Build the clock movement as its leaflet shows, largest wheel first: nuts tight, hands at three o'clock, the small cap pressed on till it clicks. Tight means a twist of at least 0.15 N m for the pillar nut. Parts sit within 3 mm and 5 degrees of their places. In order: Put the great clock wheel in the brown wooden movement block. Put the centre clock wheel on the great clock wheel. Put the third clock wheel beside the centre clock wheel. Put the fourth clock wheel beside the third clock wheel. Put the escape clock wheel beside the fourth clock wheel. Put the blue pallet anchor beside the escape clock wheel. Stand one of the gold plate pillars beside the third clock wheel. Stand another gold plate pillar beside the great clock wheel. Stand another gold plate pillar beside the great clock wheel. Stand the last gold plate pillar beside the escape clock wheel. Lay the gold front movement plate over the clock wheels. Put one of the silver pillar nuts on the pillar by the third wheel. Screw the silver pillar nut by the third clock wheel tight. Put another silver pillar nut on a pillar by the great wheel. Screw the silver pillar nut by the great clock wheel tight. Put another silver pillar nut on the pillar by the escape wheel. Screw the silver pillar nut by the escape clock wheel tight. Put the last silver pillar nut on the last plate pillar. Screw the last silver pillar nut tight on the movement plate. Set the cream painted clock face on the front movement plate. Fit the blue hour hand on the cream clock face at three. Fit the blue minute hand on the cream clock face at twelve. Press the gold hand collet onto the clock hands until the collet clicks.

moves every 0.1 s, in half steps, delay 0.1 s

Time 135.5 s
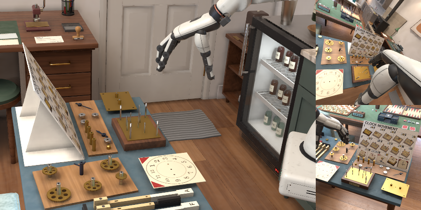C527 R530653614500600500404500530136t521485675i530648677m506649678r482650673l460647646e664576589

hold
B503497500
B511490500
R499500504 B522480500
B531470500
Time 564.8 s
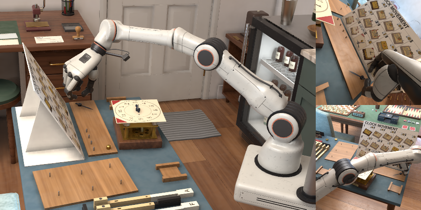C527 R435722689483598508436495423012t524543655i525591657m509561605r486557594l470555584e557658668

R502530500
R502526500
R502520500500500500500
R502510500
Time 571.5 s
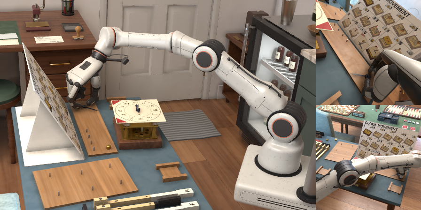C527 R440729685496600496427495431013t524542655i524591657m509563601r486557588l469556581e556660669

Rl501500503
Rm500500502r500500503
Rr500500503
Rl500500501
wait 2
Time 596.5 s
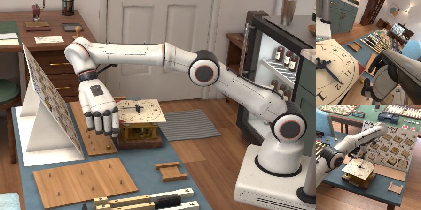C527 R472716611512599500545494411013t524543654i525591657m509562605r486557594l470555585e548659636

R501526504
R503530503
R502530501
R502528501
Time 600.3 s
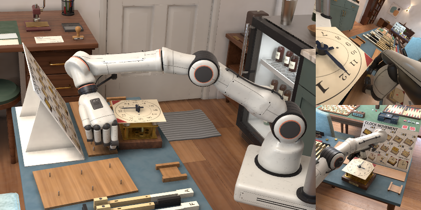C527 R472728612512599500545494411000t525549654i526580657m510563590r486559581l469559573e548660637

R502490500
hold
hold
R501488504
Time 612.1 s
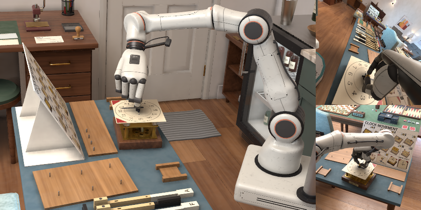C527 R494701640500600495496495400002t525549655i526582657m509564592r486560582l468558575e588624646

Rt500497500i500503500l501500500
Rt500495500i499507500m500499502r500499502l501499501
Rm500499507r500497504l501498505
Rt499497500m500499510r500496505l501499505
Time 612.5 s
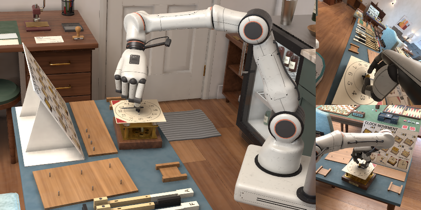C527 R494701640500600495496495400009t525545654i525587657m509563593r486559583l469558575e588624646

Rr500497505l501500505
Rm500499505r500500503l501501504
Rm500500503r500500503l500500502
Rm500500503r500500503l500500502
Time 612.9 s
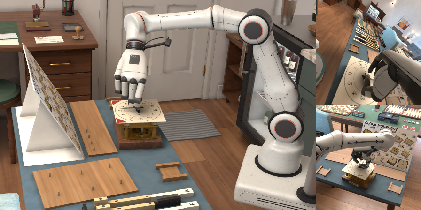C527 R494701640500600495496495400011t524543654i525590657m509562603r486556589l469557582e588624646

Rr500500503
Rl501499502
Rt500497500i500502499r500501502
R502494501t499492500i499508499
R502488501t498487504i498513503
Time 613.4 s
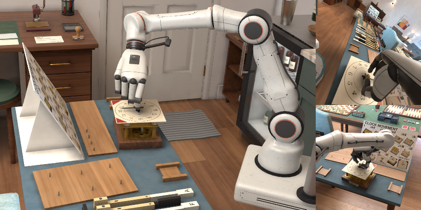C527 R494701640500600495496495400012t524543654i525591657m509562605r486556593l470556584e588624646

R502478500t496485512i497511509
R502472500t497490511i498506508
R502470500i499505507
R502468501
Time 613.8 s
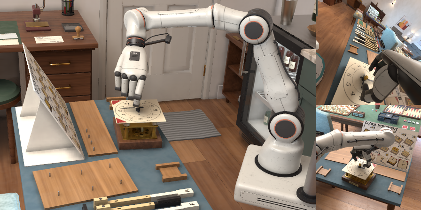C527 R494697640500600495496495400035t521527665i522604664m509562605r486557593l470556584e588623646

R504452499500502500500
R505434495500504500500
R511420485500504500500t501499500
R517412471500504500500
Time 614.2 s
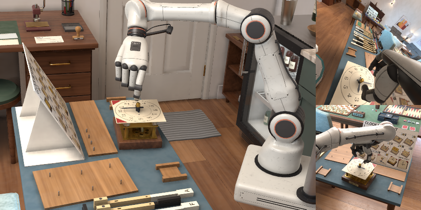C527 R494687639500600495494495400037t521526666i522608668m509562605r486557593l470556584e590623645

R525428459500504500500
R529448452500504500500
R523474459
R516492473500502500500
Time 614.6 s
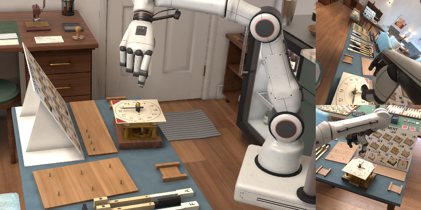C527 R498672631500600495491495401038t522525666i522608668m509562605r486557593l470556584e596620642

R509502487
hold
hold
R500498502
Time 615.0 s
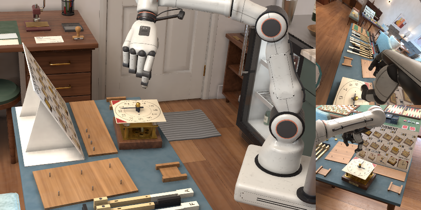C527 R500671627499600495490495401038t522525666i522608668m509562605r486557593l470556584e599619640

hold
hold
hold
hold
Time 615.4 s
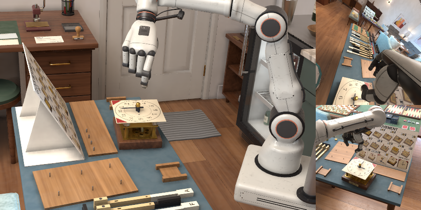C527 R500671627500600495490495401038t522525666i522608668m509562605r486557593l470556584e599619640

hold
hold
hold
hold
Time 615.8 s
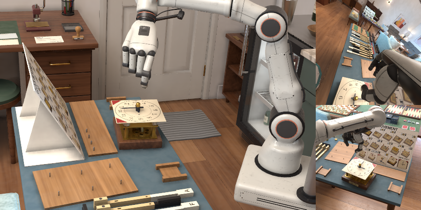C527 R500671627500600495490495401038t522525666i522608668m509562605r486557593l470556584e599619640

hold
hold
hold
hold
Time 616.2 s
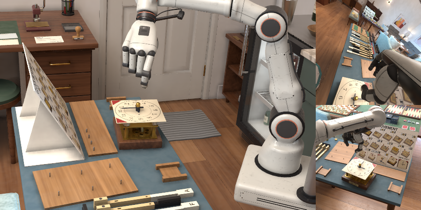C527 R500671627500600495490495401038t522525666i522608668m509562605r486557593l470556584e599619640

done
